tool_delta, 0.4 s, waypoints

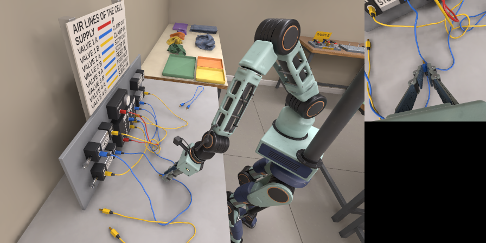R -1 668 486, -51 85 15, 27 0 96, 14. Base. Camera 692, 5 62 78, 100 -8 0

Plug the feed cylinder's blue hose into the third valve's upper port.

R515512462500500500487 B500500500
